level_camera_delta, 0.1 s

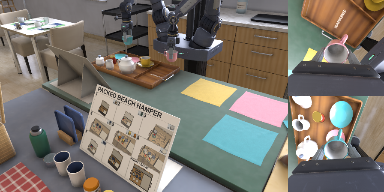R -138 519 1722, 0 100 0, 36 0 93, 71. L 161 538 1418, 0 100 0, 24 0 97, 71. Base. Camera 711, -2 51 86, 100 3 0

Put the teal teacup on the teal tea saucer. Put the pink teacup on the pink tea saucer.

R499500501500500500490 L499499501500500500490 B498450500
